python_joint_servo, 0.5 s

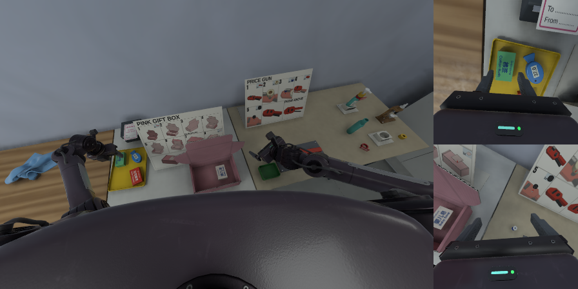R joints 2 76 -51 122 -1 -33 45, 433 -244 176, 65 19 -73, 54 -79 28, 110. L joints 14 23 32 60 -49 -71 23, 472 520 74, 13 2 -99, 21 -98 0, 53. Torso joints 945. Base. Camera 119 -5 797, 47 -4 -88, -8 -100 0
right.servo_j([0.043, 1.318, -0.888, 2.127, -0.011, -0.567, 0.784])
right.gripper.move(0.110)
left.servo_j([0.244, 0.393, 0.566, 1.049, -0.850, -1.242, 0.404])
left.gripper.move(0.053)
torso.move(0.945)
base.move(0.000, 0.000, 0.000)

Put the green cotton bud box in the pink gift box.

right.servo_j([0.043, 1.319, -0.888, 2.128, -0.010, -0.567, 0.784])
left.servo_j([0.310, 0.452, 0.396, 0.811, -0.674, -1.057, 0.288])
